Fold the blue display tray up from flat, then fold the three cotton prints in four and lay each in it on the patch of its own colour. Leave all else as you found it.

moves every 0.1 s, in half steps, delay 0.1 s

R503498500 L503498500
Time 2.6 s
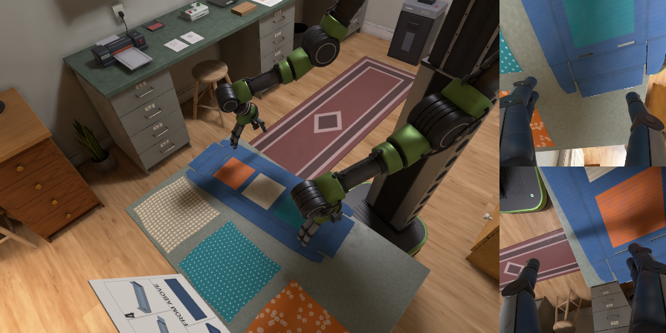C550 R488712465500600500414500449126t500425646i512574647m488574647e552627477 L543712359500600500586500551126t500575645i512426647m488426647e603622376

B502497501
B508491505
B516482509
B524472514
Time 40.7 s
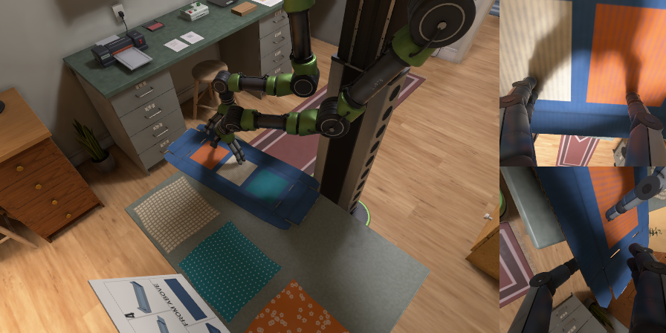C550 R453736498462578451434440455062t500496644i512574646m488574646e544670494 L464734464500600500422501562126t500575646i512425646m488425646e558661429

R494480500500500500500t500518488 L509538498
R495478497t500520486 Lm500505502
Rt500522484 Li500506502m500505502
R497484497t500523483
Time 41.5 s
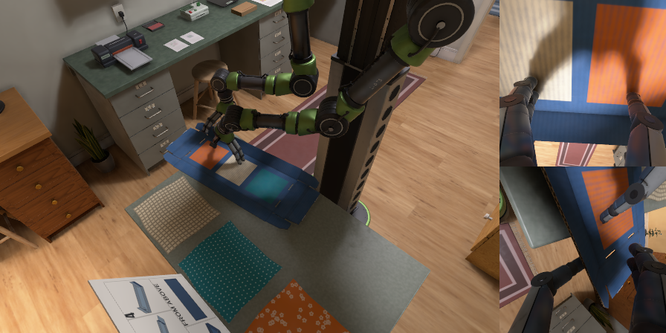C550 R452733497462579451434440455056t500501640i512574646m488574646e544670494 L463734464501600499421501562126t500576645i512426647m488426647e557661429

Rt500517489
Rt500514491
Rt500512492
R497486497500498500500t500511493
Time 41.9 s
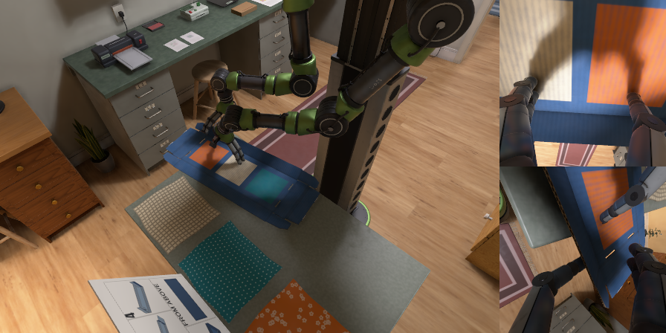C550 R452733497462579451434440455057t500500641i512574646m488574646e544670494 L463734464501600499421501562126t500576645i512426647m488426647e557661429

R495480494502496499500t500509494 Lt500498502
R492476491503496497500t500508494
R491476489503498497500
R491478487503500497500t500515490 Lt500498501
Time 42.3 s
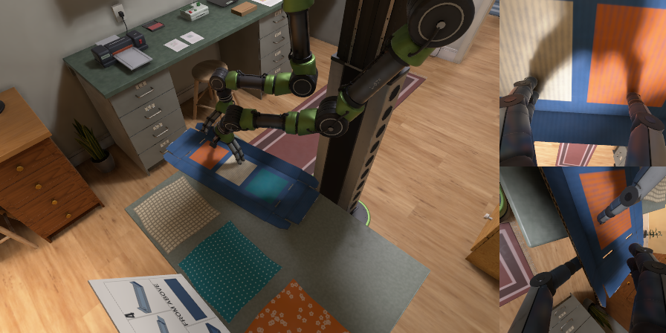C550 R451731497463580452434441453064t500494644i512574646m488574646e543670495 L463734464501600499421501562126t500576646i512426647m488426647e557661429

R491480487503500497500t500520487
R491480484503500497500t500526483 Lt500497501
R490480482503498497500
R487482482503500497500t500525483
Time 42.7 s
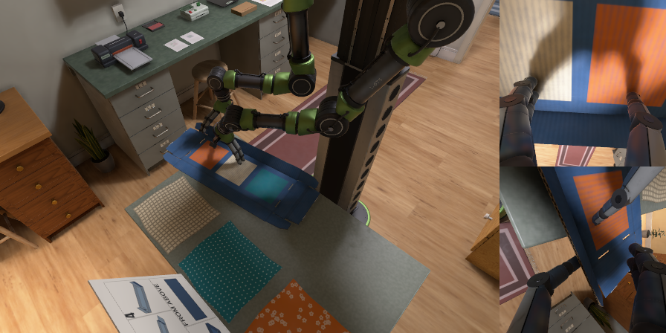C550 R450730495465581453433443452063t500495643i512574646m488574646e542670496 L463734464501600499421501562126t500576645i512426647m488426647e557661429

R487482482503500497500t500524483
R484486482t500522485
R483488480502500499500t500518489 Li500505501
R483492480503498497500t500511495
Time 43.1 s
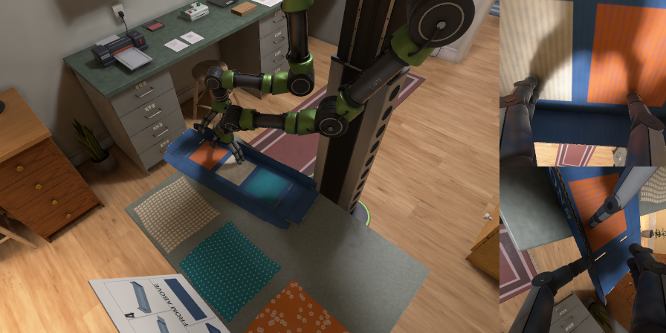C550 R449727493466583455432445451051t500506637i512574646m488574646e540670497 L463734464501600499421501562126t500576645i512427647m488427647e557660429

R483496480t500503502 Lm500503501
R483498480503500497500t500493507 L514540498t500495502
R484502482t500484510
R486506483503500497500t500477510 Li500504502
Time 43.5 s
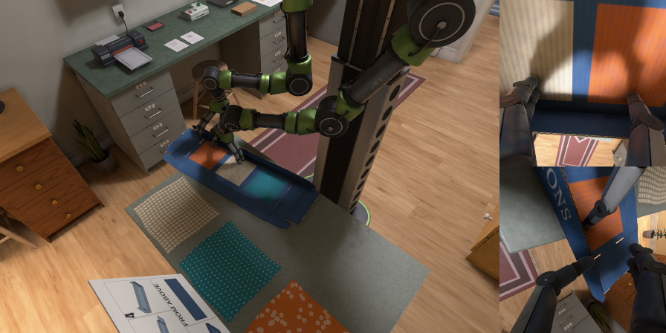C550 R447726491467584456432447450052t500505640i512574646m488574646e538671498 L463734464501600499421501562126t500576645i512427646m488427647e557660429

R489512483t500476507
Rt500483501 Lt500494502i500504502
Rt500499496 Li500504502
Lt500494503i500504502
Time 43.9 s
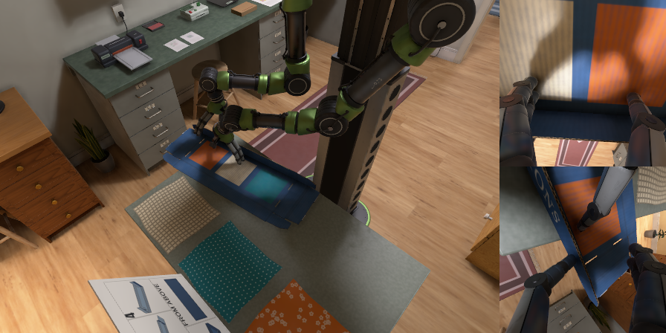C550 R446726489467584457432448449079t500478648i512574646m488574646e537671498 L463734464501600499421501562126t500576645i512426646m488426646e557660429

Lm500503502
hold
Lt500494503
R496502501493504498500 Lm500503501
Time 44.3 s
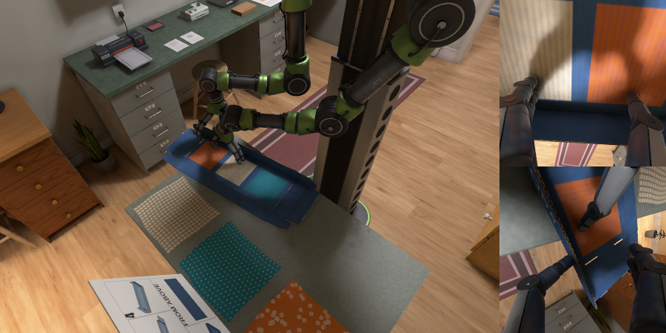C550 R446726489468585458432448449079t500478646i512574646m488574646e537671498 L463734464500600499421501562126t500576645i512426647m488426647e557661429

R492498512485512497500
R491494521477516501500
R494490521472512508500t500504497
R497486515472508513500t500503497
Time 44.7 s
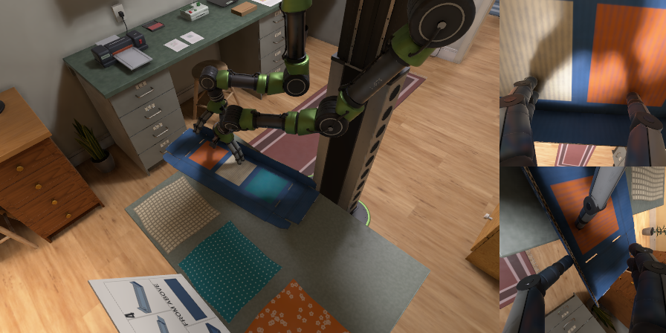C550 R445725491465580452429443458080t500477646i512574646m488574646e537671497 L463734464501600499421501561126t500576645i512426647m488426647e557661429

R501486510473504518500t500502497 Lt500493502
R500488503475502516500t500501497 Li500504501
R497492497477500517500t500501497
R494494492480500514500t500501497
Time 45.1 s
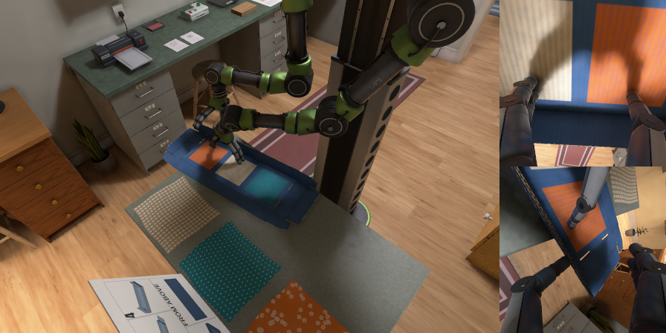C550 R445723492457569442434432468085t500472644i512574646m488574646e539671495 L463734464501600499421501562126t500576645i512426646m488426646e557660429

R492496488483500511500t500502497 Lt500493503
R490498485488500508500t500502497
R490500482t500502497
R490502482t500502497
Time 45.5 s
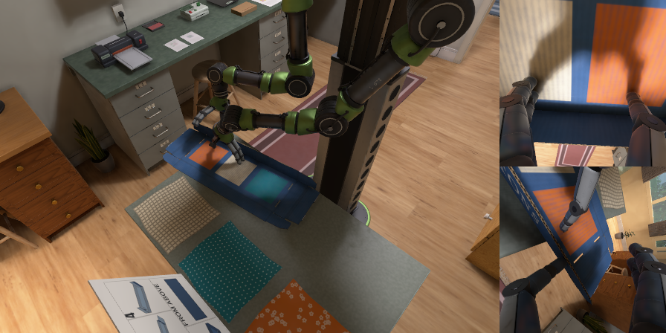C550 R443722491453562437438426473090t500467641i512574646m488574646e540670494 L463734464501600499421501562126t500575645i512426646m488426646e557661429

R490504482t500502497
R493506485497500500500 Li500505502m500504501
hold
Lt500493504m500504502
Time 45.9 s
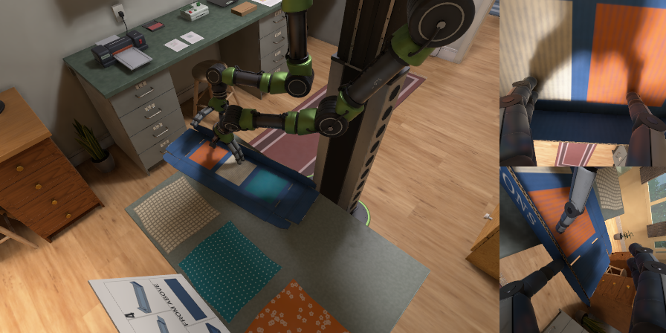C550 R442722490454562437439426472092t500465639i512574646m488574646e539671495 L463734464500600499421501561126t500575645i512426646m488426646e557661429

hold
hold
Li500505503
R498504491t500499505i500495500m500495500 Lm500505502
R500500497499502498500t500497507i500487500m500487500
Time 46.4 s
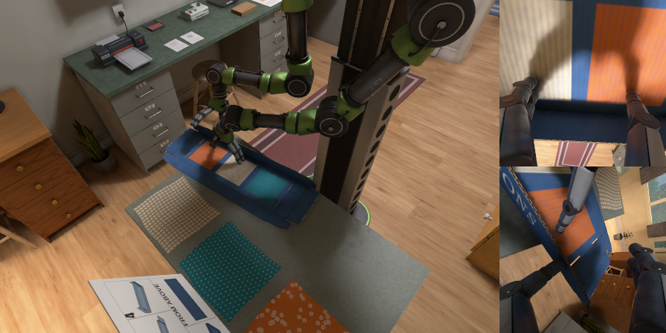C550 R442722490454562437439426472092t500465638i512574646m488574646e539671495 L463733464500600499421500562126t500575646i512426647m488426647e557661429

R503498503i500487500m500487500 Li500505502
R505496509500502497500t500499503i500488500m500488500 Lt500493502
R506494513500502497500i500488500m500488500 Lm500504501
R507492515502502496500i500488500m500488500
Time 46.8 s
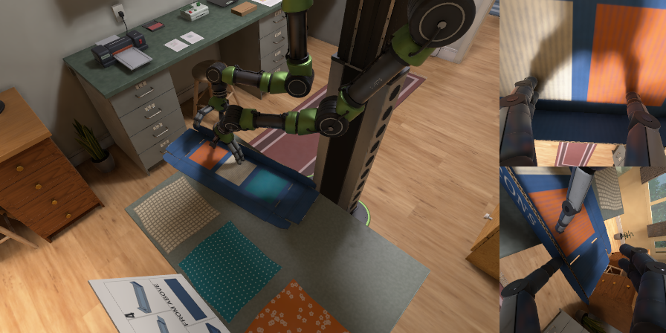C550 R443720491454563437438427472082t500460645i512558647m488558647e539671495 L463734464500600499421501561126t500575646i512426647m488426647e557661429

R507492515t500500501i500488500m500488500 Li500505501
R505494512t500501500i500488500m500488500
R504498507t500501500i500488500m500488500 Lt500492503
Rt500501500i500499500m500499500
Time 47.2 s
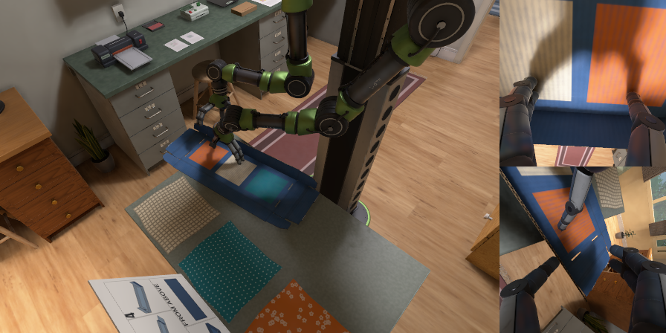C550 R444719493454564438437428472071t500456646i512544647m488544647e539671494 L463734464500600499421501562126t500576645i512426646m488426646e557661429

Rt500507499i500499500m500499500 Lm500504502
Ri500501500m500501500
Rt500509500i500497500m500497500
Rt500508500
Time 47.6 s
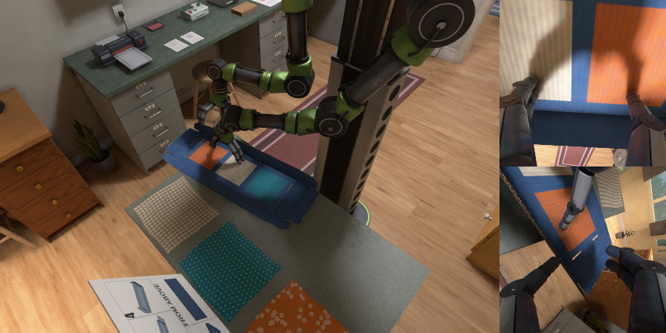C550 R444719493454564438437428472067t500457645i512541647m488541647e539671494 L463734464501600499421501562126t500575645i512426646m488426646e557661429

hold
Lm500505502
hold
hold
Lt500492504i500505503
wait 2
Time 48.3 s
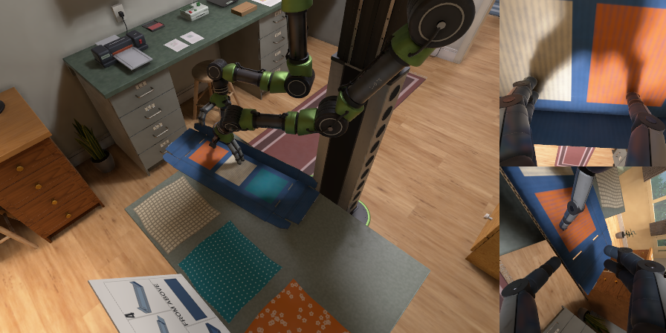C550 R444719493454564438437428472063t500459646i512539647m488539647e539671494 L463734464500600499421501562126t500575646i512426647m488426647e557661429

Li500506502
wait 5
Lt500491503
hold
hold
Lt500491503i500506502
hold
hold
hold
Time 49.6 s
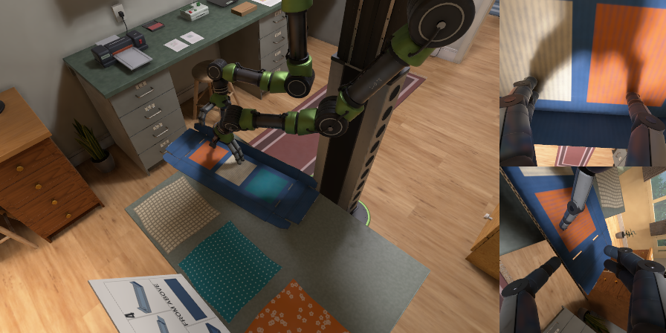C550 R444719493454564438437428472063t500459646i512539647m488539647e539671494 L463734464501600499421501562126t500575645i512426646m488426647e557661429

Li500506502
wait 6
Lt500491504
R497502500
R498510504 Lm500505502
R501520507
R502524512t500508499i500497500m500497500
R505526512t500507500i500496500m500496500
R505522512t500506500i500496500m500496500 L516534497
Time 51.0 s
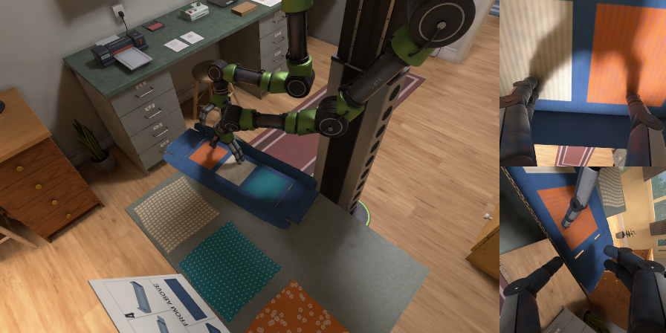C550 R445722495454564438437428472057t500464645i512538647m488538647e539671494 L463734464500600499421501562126t500575645i512426646m488426647e557660429

R505520509t500507499i500495499m500495499 L516528497
R502516506t500498500i500498500m500498500 L516520497
R501512504t500496500 L514512498t500490504
R503508503t500494501 L514504498
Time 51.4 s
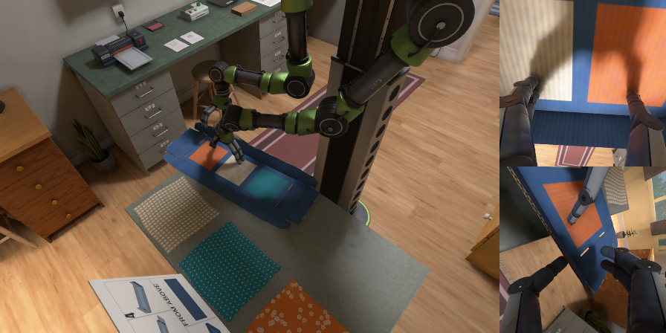C550 R445725496454564438437428472049t500468645i512534646m488534646e539671493 L463733464501600499421501562126t500576645i512427647m488427647e557661429

Rt500498500 L513496497
L505492490t500489504i500502501m500502501
L497492484496500493500i500497499m500498499
L486492478t500493502i500495498m500496498
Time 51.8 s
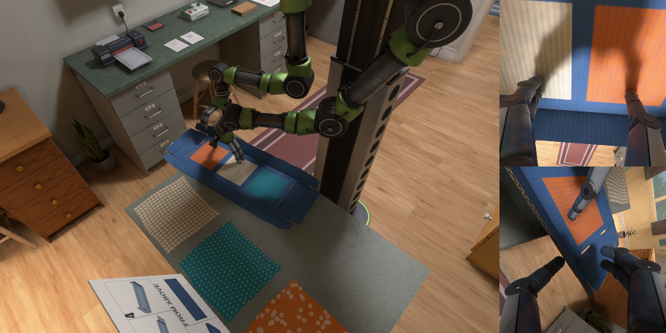C550 R445725496454564438437428472053t500464645i512534647m488534647e540671493 L464732463503600498422504562124t500571647i512431648m488430648e557661429

L482494476498498494500t500497501
L478496474t500499500
L478500477496498495500t500502500
L478502477t500504499
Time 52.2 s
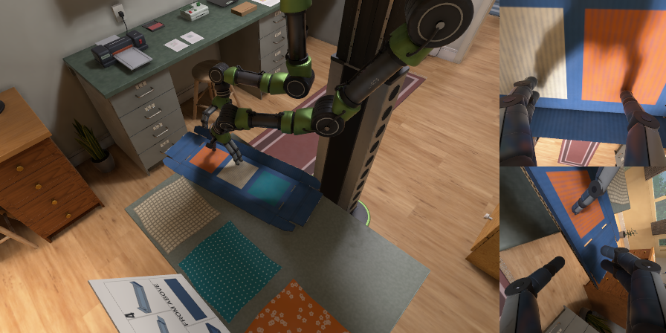C550 R446725496454564438437428472053t500465645i512534647m488534647e540671493 L461731460506600497421507561124t500567648i512426647m488427647e553658428

L478502477t500505498
L479506476t500505498
L479508476497498497500t500504498
L479510476t500503498
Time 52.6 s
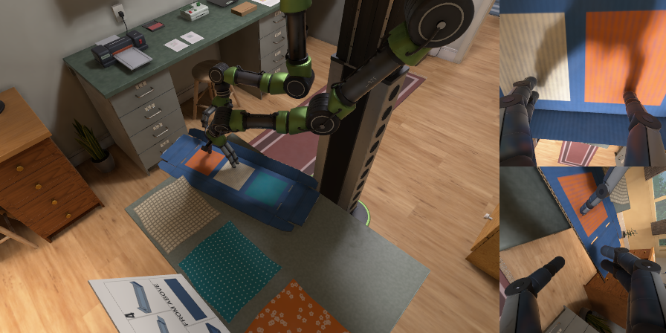C550 R446725496454564438437428472053t500465645i512534647m488534647e540670493 L457732456507600496421508561126t500573646i512426646m488426646e548656428

L479510476497498497500t500502499
hold
L494508490
hold
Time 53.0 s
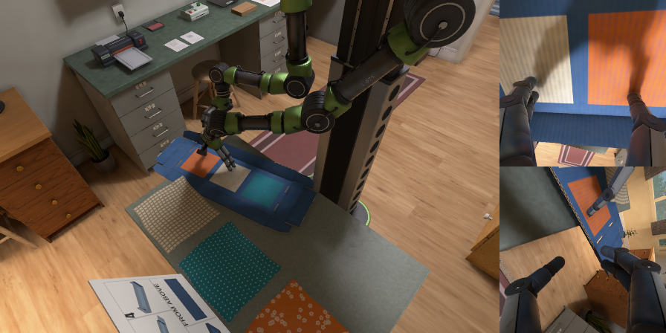C550 R446725496454564438437428472053t500465645i512534647m488534647e540670493 L453732453507600496421508561126t500577644i512426646m488426646e545654427

Lt500498501
Lt500497501
hold
R501500502 L503502497t500497502
R504498505 L505490496t500496502
R506498510 L505478496
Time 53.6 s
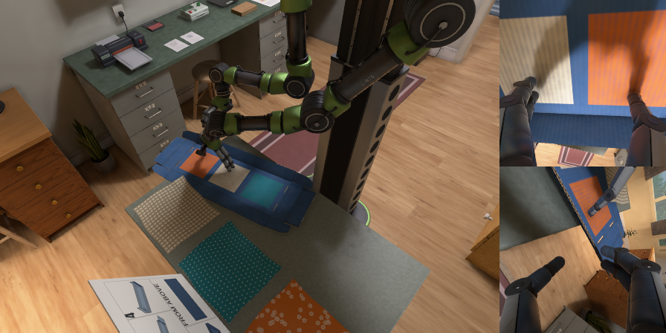C550 R446726496454564438437428472053t500465645i512534647m488534647e539671493 L453732453507600496421508561126t500577645i512426646m488426646e545654427

R509498513 L504470499
R510498515 L499468496499498498500
R510498515 L494480490500496500500t500501500
R509498513 L486492483498494501500
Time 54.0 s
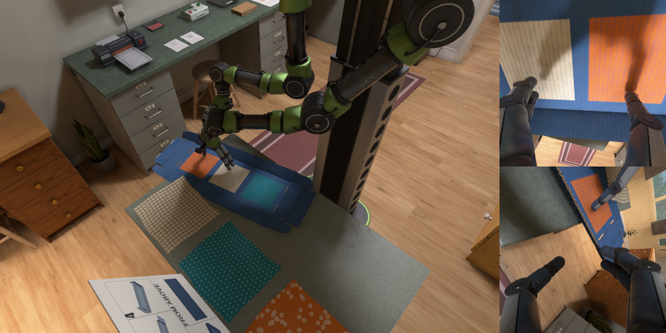C550 R446725498454564438437428472053t500465645i512534647m488534647e539670493 L453728452508600495421510560126t500573646i512426646m488426646e546654427

R509500513 L481502477498492501500
R507500515 L479506476500492503500
R507500515 L480508473500492503500
R507498515 L481508474500492503500
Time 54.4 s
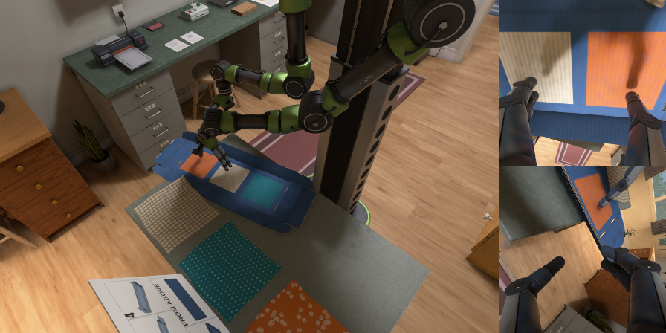C550 R447726501454564438437428472053t500465645i512534647m488534647e539671492 L450729449508600495418509557126t500575646i512426646m488426646e543652426

R509498513 L481508474500492503500
R509498513 L481508474500492503500
R510498515 L481508474501492502500
R508500512 L485506479501492502500
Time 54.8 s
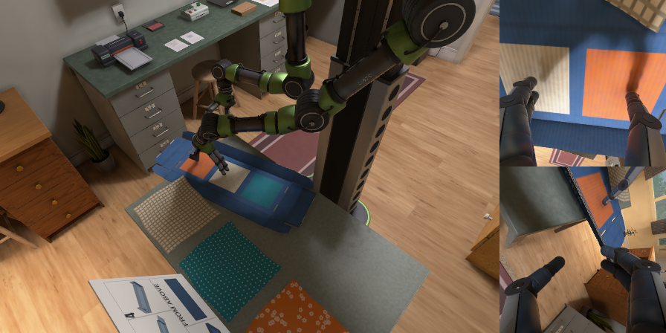C550 R449725503454564438437428472053t500465645i512534647m488534647e539671492 L446730444507600496415508553126t500575646i512426646m488426646e539649425

R506500508 L491504487
hold
hold
R503498500
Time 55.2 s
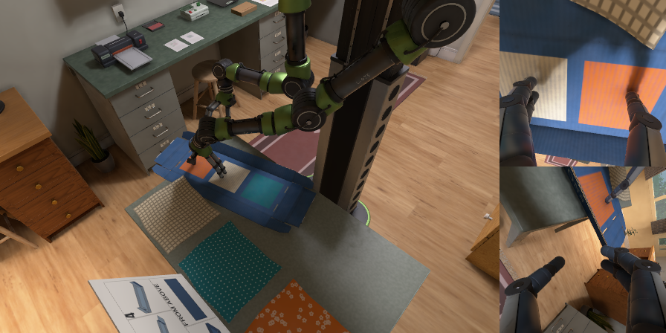C550 R449726504454564438437428472053t500465645i512534647m488534647e539671492 L444731442507600496414508551126t500575646i512426646m488426646e538648424

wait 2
L503500500
L501502502
L501504502
L501504502
